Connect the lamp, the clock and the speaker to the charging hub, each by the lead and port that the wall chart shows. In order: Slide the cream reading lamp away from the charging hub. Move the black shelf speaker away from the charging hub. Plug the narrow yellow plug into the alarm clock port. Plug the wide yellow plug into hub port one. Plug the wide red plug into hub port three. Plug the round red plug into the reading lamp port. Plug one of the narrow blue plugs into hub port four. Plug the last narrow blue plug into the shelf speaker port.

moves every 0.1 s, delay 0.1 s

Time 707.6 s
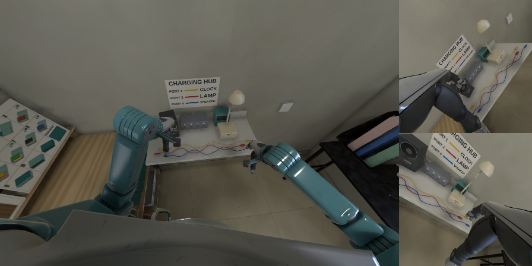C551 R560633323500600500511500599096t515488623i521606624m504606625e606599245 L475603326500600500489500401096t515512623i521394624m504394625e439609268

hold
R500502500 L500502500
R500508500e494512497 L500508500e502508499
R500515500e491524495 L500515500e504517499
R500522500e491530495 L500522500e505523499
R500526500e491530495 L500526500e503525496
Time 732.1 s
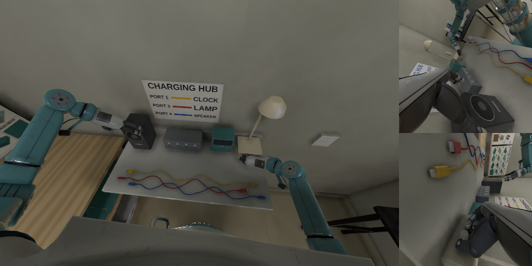C551 R566654337508568573401500511001t518534603i519557604m506543571e584612232 L422612345503594534400500510096t515518620i521389621m504388623e390585267

Rt499493503i499505502
Rt499494503i499504502
R501500504
Rt498496502i499504502
hold
R501499502t497497501i498504502
R501497497t497498501
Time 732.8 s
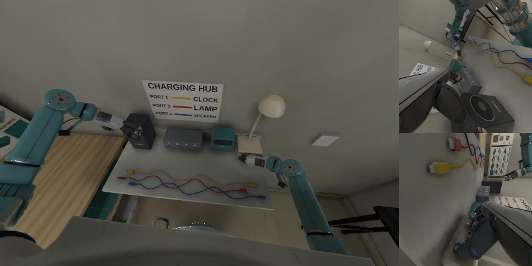C551 R566654337507568573401500510014t519526607i518566607m506543574e584611233 L422612345503594534400500510096t515518620i521389621m504388623e390585268

R500492489
R498485478t498500500
R496481473t501503499i500498499e501500473
R496482476e500500477
R497487485e500499485
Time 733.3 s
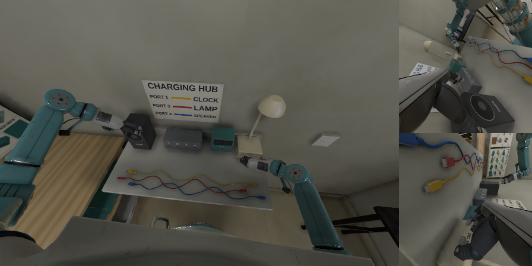C551 R566648330508568573401500510017t516524607i517569609m506543574e585611224 L422612345503594534400500510096t515518620i521389621m504388623e390585267

R499494494i500498499e501499493
Re500500499
R500500500i500499500
hold
hold
Lt500499501i499501501m500507501
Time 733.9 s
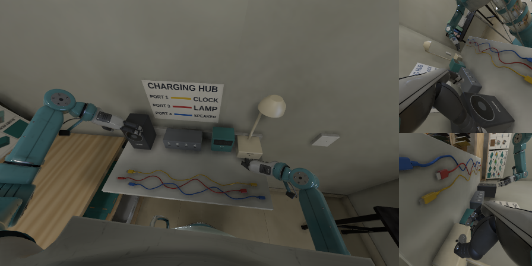C551 R565645325508568573401500510013t517527607i517567608m506543574e585611220 L422612345503594534400500510096t515518620i521389621m504388623e390585267

Lt500498502i497503502m500531497
Lt500496503i495505503m501555479
Lt500495502m502557458
Li497504501m502536460
hold
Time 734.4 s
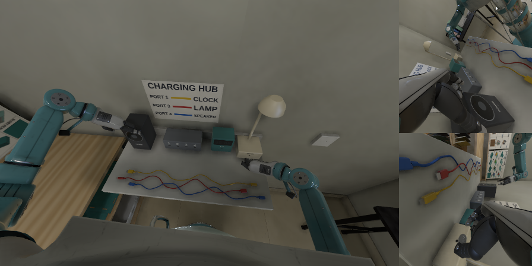C551 R565645325508568573401500510013t517527607i517567608m506543574e585611220 L422612345503594534400500510077t515513622i516393623m505450594e390585267

hold
Lm500501494
hold
hold
hold
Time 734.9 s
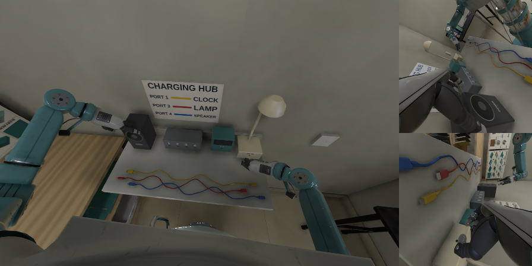C551 R565645325508568573401500510013t517527607i517567608m506543574e585611220 L422612345503594534400500510072t515512623i515395623m506456575e390585267

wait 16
R500500498499505501500 L498510494501495500500t500495502i500504502
R499501495498511502500 L497522486501489500500t500491502i500509502
R497501491497518503500 L495535476501483501500t500490502i500511502e500519456
R497500489496524504500e472503479 L493544470501478501500t500488500i500509500e505522445
R498499489496527505500e473501479 L492549467501475501500t500490497i500510494e511522440
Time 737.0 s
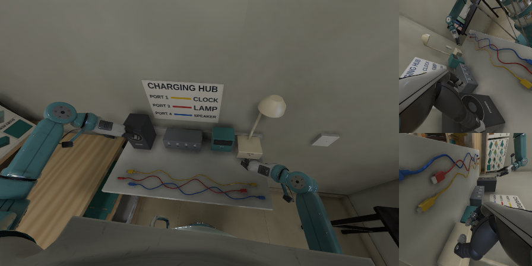C551 R565645323516570569403498525013t517527607i517567608m506543574e579612216 L421621339498594535400499496060t515505625i515403626m506456575e389589257

R499499489496527505500e471500482 L493546468502475501500t500491493i500511489e517520443
R498500489496527506500e465500485 L496533477502474502500t500490486i501513483e521518454
R498500489496525505500e466499488 L498517487501475502500t501490485i500506491e522515469
R499500493497516503500e492499493 L500506495501484501500t500495491i500503493
Re522498497 Li499499500
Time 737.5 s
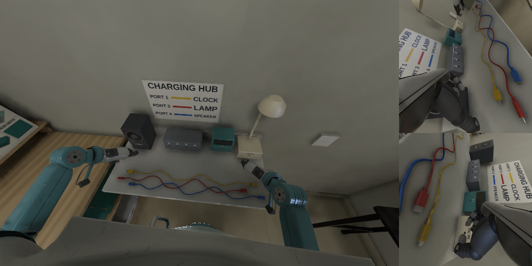C551 R565645317538578550426493567013t517527607i517567608m506543574e563613208 L418640326480593532413498451034t516488612i516421610m506456575e398599231

R501501500e538497500 Lt499496500i500504499m500500498
Re540496503 L500500500500500500500t500498498i500501499m500500499
Re540494505 Lt500496499i500504499
Re539492507 Lt501493498i501506498m500500497
Re538491509 Lt501490498i501510497
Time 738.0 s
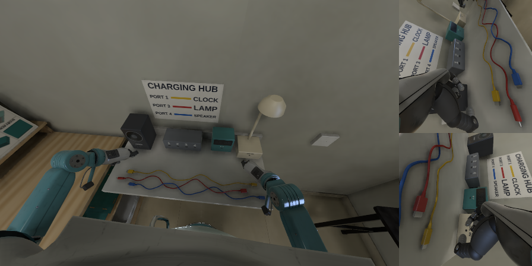C551 R565645316540579547430493571013t517527607i517567608m506543574e579611208 L417640325478592532415498447028t515483608i516423609m506456574e400600230

R500500498499505501500t500501500e520495506 L501502499500495500500t501500499i500499499m500500501
R500500494498515503500 L501503497501484501500
R499499490497523505500 L500504494501476501500t500503500i499497501
R499499488495526506500e452510493 L500505494502472501500
R500499489495527505500e464507500 L500505495502472502500t500497499i500504500
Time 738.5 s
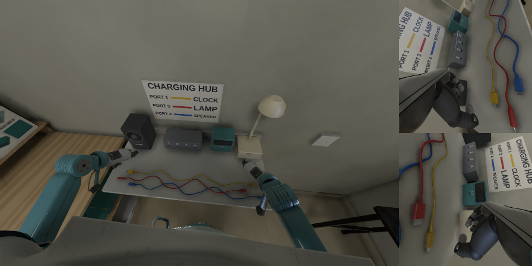C551 R565645314544581537445492583012t517528607i517567608m506543574e580611208 L417642324472592527427498431024t516480607i516425607m506457574e406604226

R500500490495527505500e474505505 L501505495501472502500t501497499i501504499
R500500490495527505500e479504509 L501504495501472502500t500499500i500501500e541512496
R499500490495527505500e484503512 L501504496502472502500t500499500i500501500e532508498
R499504491496524504500e490503512 L500508497502475502500t500495499i500505499m500500498e522505500
R500512493497518503500e498502509 L500514498501481501500t500497500i500503500m500500501e513502500
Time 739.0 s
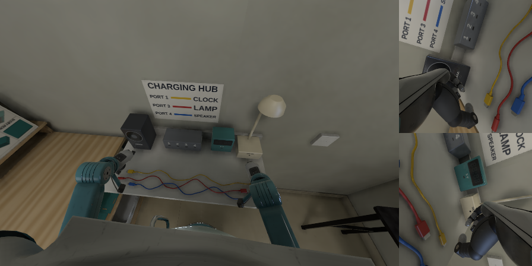C551 R565645307547588506491498600012t517528607i517567608m506543574e566613211 L417644321459591512471499404020t516477606i517429607m506456574e428611222

R501516495498511502500e506501507 L499518498501489501500t501497499i501504499m501500500e502500499
R501516497499505501500e513500505 L498518498500495501500t501501501i500500501m500500501e491498498
R500512499e513500504 L499514498t500499500i500502500e488497498
R500506500e508499503 Lt500500501i500499501
hold
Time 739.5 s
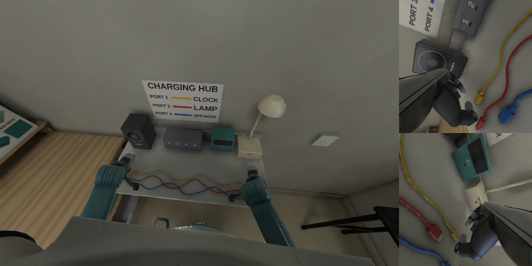C551 R565652304544590495510500600012t517528607i517567608m506543574e569614215 L417652319456590504490500400015t517474606i517433607m506457574e428611222

R500501500 L500500500
hold
hold
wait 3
R501503499e504500501 L502503500e497499499
R502507499e509500501 L504506499e495499499
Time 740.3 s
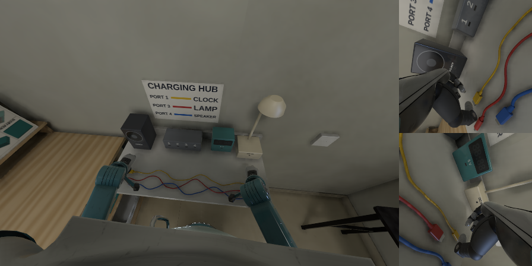C551 R565653304544590495509501600012t517528607i517567608m506543574e570614215 L417652319456590504490500401015t517474607i518432608m506457574e428611222

R503511498e511499501 L506510498e496499498
R503512497e511499500 L507512498e497499498
R502512498e507499499 L505512499e496498499
R501510499e503499499 L502510499e494498500
R500507499 L500508500e496499500
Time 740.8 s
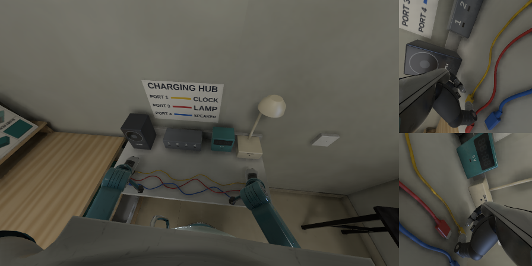C551 R566658303544590495509500600012t517528607i517567608m506543574e574613215 L419657319456590504490500401015t517474607i518432608m506457574e426611222

R499504499 L499505500
R499503499
L500502500
Rt500502500i500497500 Lt501497500i500502501
Rt501504500i501495500 Lt500495500i500504501
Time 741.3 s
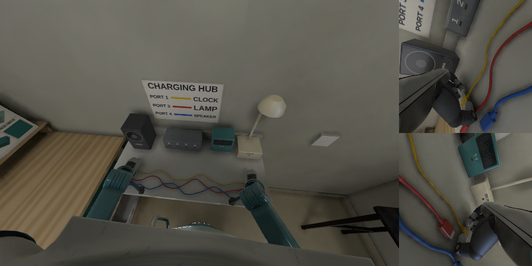C551 R566659303544590496510500600012t517528606i517567607m506543574e574613215 L419659319456590505490500401014t517474606i518433607m506457574e425610222

hold
Rt501503500i501496501 Li500505500
Ri500496501 Lt500498500i500505500
Rt500502500i500496501 Li501505500
R500503498t500502500i500496500 Lt501498500i501505500
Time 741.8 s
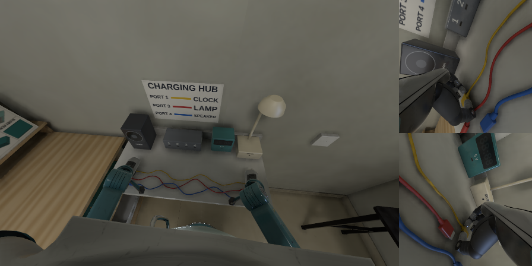C551 R566659303544590496509500600006t517532606i518562607m506543574e574613215 L419659319456590505490500401007t517469607i518437608m506457574e425610222

Rt500503500i500495500 Lt501500499i501502499
Rt500503500 Lt501493496i501508496m500500498
Rt501503498i501496498m500500499 Lt501487493i502513493m500500497
Rt502508495i502492495m500500497 Lt501486493i502514493m500500497
Rt502513492i503487492 Lt502486493m500500497
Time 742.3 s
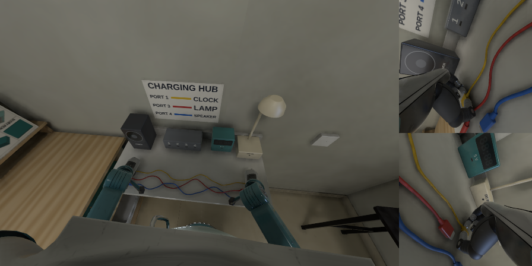C551 R566659303544590496509500600002t517534606i518559608m506543574e574613215 L419659319456590505490500401005t518468606i518440607m506457572e425610222

Ri502488493m500500497 Lt502485493m500500497
Rt501514493i502487493m500500497 Lm500500497
Rm500500497 Lm500500497
Rm500500497
Ri496488494m500500497 Li503515492m500500497
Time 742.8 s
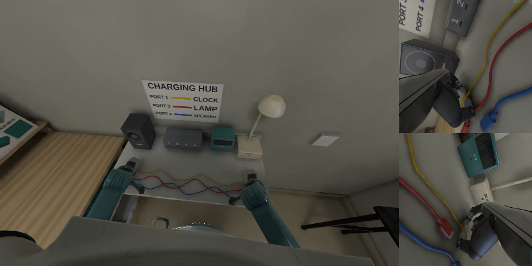C551 R567659303544590496510499600001t517534606i525557606m506544569e575613215 L419659319456590505490500401005t518467606i518440607m506456568e425610222

hold
Rt504515491m500500497 Lm500500497
hold
hold
Rt506515491i494489493m500501498 Lm500499499
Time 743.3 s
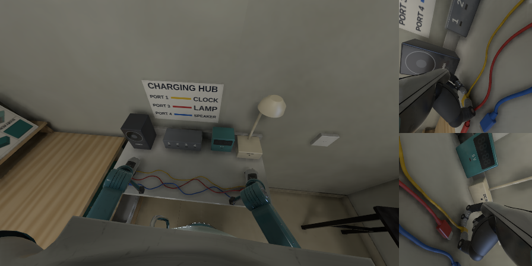C551 R566659304543590497510499599000t515535606i527556606m506544565e575613215 L419659319456590505490500401005t518467606i519440608m506456564e425610222

Rt505511494i494492495m500501499
R500506498498500499500t502504498i497496498
Rt499500500i503499500m500499501
Rt498499500i505500500
Rt499498500i504501500
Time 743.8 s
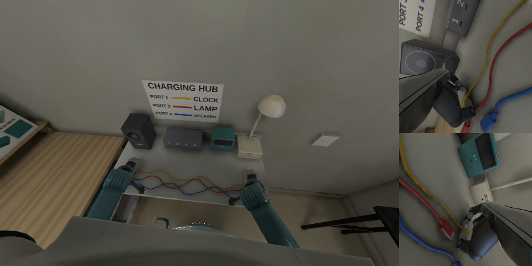C551 R566659303544590497510499600002t516534607i524557606m506544564e574613215 L419659319456590505490500401005t518467606i519440608m506455563e425610222

Rt500497500i503503501
Rt500494500i501508502m500500503
Rt502493501i497511503m500500506
Rt502497500i493513504m500500506
Ri491512504m500500506
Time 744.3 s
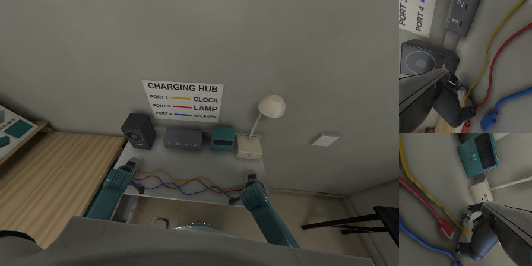C551 R566659303543590497510499600009t516528607i525559605m506543567e575613215 L419659319456590505490500401005t518467606i519440608m506455563e425610222

R501503500i490509503m500500504
R501499500t501501500i492506502m500500503
R501493500t501501500i496503501
R500485501t501504499i500496499
R499480502t501506497i502490496m500500497
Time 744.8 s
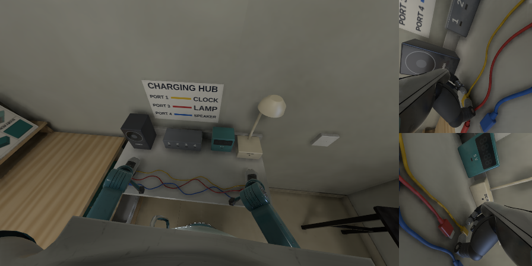C551 R566658303544590496510500600015t517528607i516572609m506543574e574613215 L419659319456590505490500401005t518468606i519440608m506455563e425610222

R499482501t500499500i501497499m500500501
R500488500t500499500i500499499m500500501
R500494499t500502500i500498500m500500499
Rt500498500i500499500m500500501
Rt500497501i500500501
